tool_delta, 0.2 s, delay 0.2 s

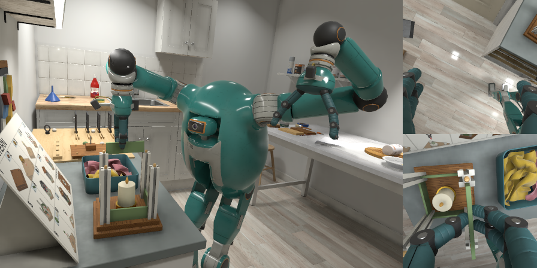R -213 236 780, 1 100 8, -34 -7 94, 0, tips 0 -8 145, 12 9 146, -12 9 146. L 266 113 664, -19 95 -23, -78 0 62, 126, tips 0 75 145, 12 -74 147, -12 -74 147. Base. Camera 451, 2 23 97, 100 -10 0

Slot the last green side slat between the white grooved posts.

R499500506500505500499t500518490i500482491m500485493 B500500500
